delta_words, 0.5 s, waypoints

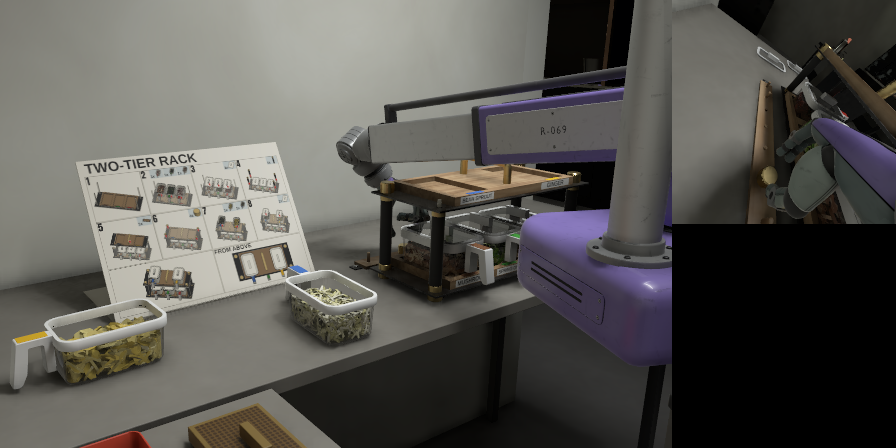R 157 412 1419, 3 100 -2, 99 -2 13, 39, tips 15 20 122, 24 74 123, 6 75 123, -9 32 78, -18 32 70. Base. Camera 1274, 0 27 96, 100 0 0

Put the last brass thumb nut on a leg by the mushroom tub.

R right 1 down 18 near 1 tipaway 1 tipleft 1 open 1t500501500i501500500m500500500r500499499l500500501 B500500500
